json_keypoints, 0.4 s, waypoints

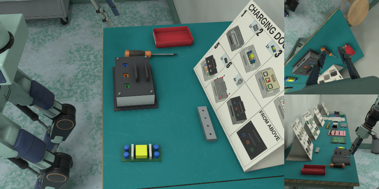R 402 188 144, 44 -3 -90, 42 89 18, 51. Base. Camera 435 -707 687, 6 67 -74, 100 -8 0
{"arm": {"points": [348.6, 190.8, 251.9, 387.1, 156.3, 138.0, 416.6, 219.2, 150.8]}, "base": [0.0, 0.0, 0.000]}

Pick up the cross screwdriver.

{"arm": {"points": [349.9, 197.3, 239.4, 407.9, 158.7, 135.5, 412.7, 229.2, 136.0]}, "base": [-0.3, 0.0, 0.000]}
